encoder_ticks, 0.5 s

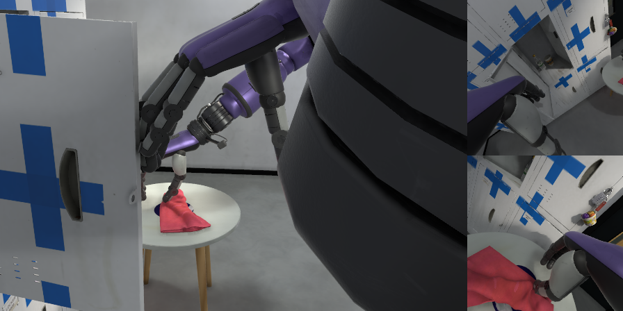R joints -60 109 43 96 29 -11 70, 856 -631 436, 20 5 -98, 96 18 21, 53, tips 29 42 217, 36 121 219, 7 122 219, -22 121 213, -48 126 191. L joints 113 17 -74 121 -116 109 -85, 662 3 815, 0 0 -100, -100 0 0, 168, tips 26 18 216, 37 -182 218, 7 -183 219, -22 -184 213, -49 -181 180. Torso joints 130. Camera 681 562 1010, -6 -94 -33, -100 5 6
1363,3294,2542,3144,2373,1918,2849,53,29,42,217,36,121,219,7,122,219,-22,121,213,-48,126,191,3331,2247,1207,3425,733,3292,1076,168,26,18,216,37,-182,218,7,-183,219,-22,-184,213,-49,-181,180,130

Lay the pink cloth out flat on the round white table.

1320,3338,2573,3054,2332,1965,2906,46,26,44,217,36,120,219,7,120,220,-22,121,213,-48,124,191,3332,2246,1207,3424,734,3293,1075,168,26,18,216,37,-182,218,7,-183,219,-22,-184,213,-49,-181,180,130
